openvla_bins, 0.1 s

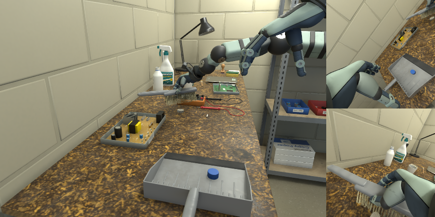R 58 -85 1061, -58 78 23, -16 -39 91, 30, tips 11 16 104, 13 58 105, 3 59 105, -11 56 101. L 206 -73 421, 1 94 35, 96 9 -25, 81, tips 13 10 103, 18 -89 104, 3 -89 105, -11 -90 102. Camera 394, -2 -94 -35

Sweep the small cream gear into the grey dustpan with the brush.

127 127 132 127 131 130 45 128 128 128 128 128 128 128 128 128 128 128 128 128 128 128 128 128 128 255 128 128 128 128 128 128 128 128 128 128 128 128
